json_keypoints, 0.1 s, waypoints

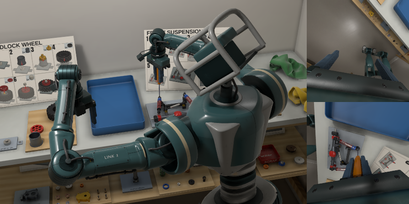R 589 -167 158, 0 0 -100, 100 0 0, 20. L 339 372 308, 0 0 -100, 0 -100 0, 110. Base. Camera -733 849 1213, 65 -49 -58, -61 -79 -3
{"right": {"points": [588.7, -166.7, 278.0, 568.6, -166.8, 158.0, 608.5, -166.9, 158.0]}, "left": {"points": [338.7, 372.1, 428.0, 338.9, 307.0, 308.1, 338.7, 437.0, 307.9]}, "base": [0.0, 0.0, 0.000]}

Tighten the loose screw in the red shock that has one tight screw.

{"right": {"points": [588.9, -166.0, 278.4, 574.2, -156.5, 158.4, 603.2, -176.1, 158.5]}, "left": {"points": [338.7, 371.2, 427.8, 338.9, 306.1, 307.9, 338.6, 436.1, 307.8]}, "base": [0.2, 0.4, 0.001]}
